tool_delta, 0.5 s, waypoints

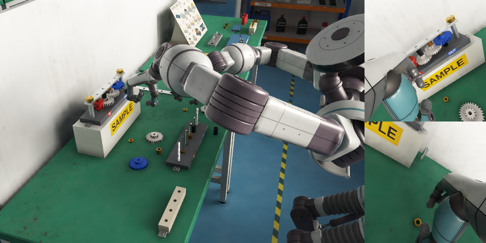R 17 834 1443, -5 100 2, -91 -5 42, 22, tips 24 29 133, 25 87 135, 9 54 92. L -155 680 1161, -6 100 2, 94 6 -34, 16, tips 25 -32 134, 25 -84 135, 8 -55 93. Base. Camera 877, 0 55 84, 100 0 0

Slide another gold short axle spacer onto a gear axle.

R500499522499500500501t500501500i500499500m500500501 L502477494501500497501t500500500i500500500m500500500 B500500500
